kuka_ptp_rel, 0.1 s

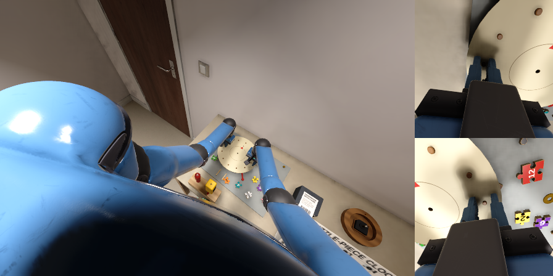R joints -23 30 43 0 -73 31, 547 -17 44, 0 0 -100, -14 -99 0, 26. L joints -3 28 47 0 -74 -5, 577 188 44, 0 0 -100, -15 -99 0, 14. Torso joints 828. Base. Camera 88 36 938, 45 27 -85, 52 -86 0

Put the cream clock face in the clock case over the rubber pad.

R: GRIP(0.0)
L: GRIP(0.0)
